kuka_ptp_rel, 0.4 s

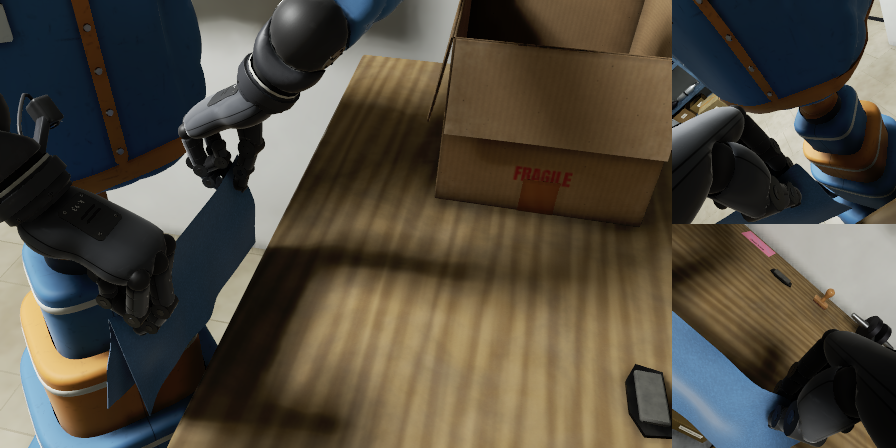R joints 77 30 -93 115 -134 60 -130, 431 -6 123, 0 -1 -100, 71 71 0, 0, tips 16 37 124, 24 52 125, 6 50 125, -14 43 56. L joints 93 49 -111 124 -64 58 105, 278 149 125, 0 0 -100, 71 71 0, 0, tips 16 -36 125, 24 -51 125, 6 -52 125, -14 -43 56. Torso joints 458. Camera 878 -73 560, -66 41 -63, 52 85 0

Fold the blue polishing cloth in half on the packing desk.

R: PTP_REL {A1 -4.07, A2 -1.32, A3 -1.84, A4 -4.15, A5 -4.83, A6 -3.70, A7 -0.02}
L: PTP_REL {A1 -4.93, A2 -1.28, A3 -1.90, A4 -4.02, A5 -3.22, A6 -2.48, A7 -3.44}
